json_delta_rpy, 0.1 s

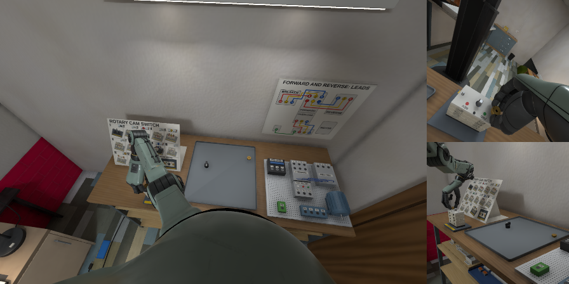R 396 428 111, 0 0 -100, -100 0 0, 17, tips 19 39 148, 31 75 150, 8 75 150, -13 48 78. Base. Camera 103 16 952, 60 13 -79, 21 -98 0

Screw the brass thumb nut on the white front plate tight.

{"arm": {"position": {"x": -0.2, "y": -0.3, "z": 0.3}, "rotation": {"roll": 0.0, "pitch": 0.0, "yaw": -1.7}, "grip": 0.01, "ring": {"ring_x": 0.0, "ring_y": 0.0, "ring_z": -1.2}}}
